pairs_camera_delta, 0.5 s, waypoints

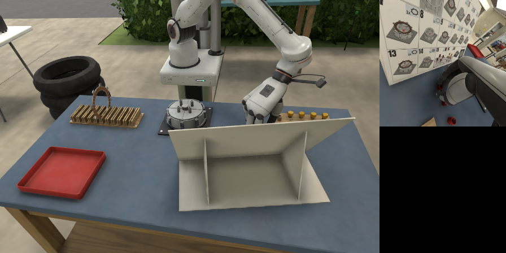R 255 27 899, 6 77 64, -83 40 -39, 17, tips 22 48 176, 34 87 178, 9 85 178, -15 61 80, -31 59 72. Base. Camera 636, -7 -77 -64

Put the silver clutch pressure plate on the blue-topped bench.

position x=-1 y=-9 z=-8 grip=+5 thumb thumb_x=+0 thumb_y=-2 thumb_z=+0 index index_x=+0 index_y=+0 index_z=+0 middle middle_x=+0 middle_y=+3 middle_z=+0 ring ring_x=+0 ring_y=-2 ring_z=+10 little little_x=+1 little_y=-5 little_z=+10 | base forward=+0 left=+1 turn_left=+0.0
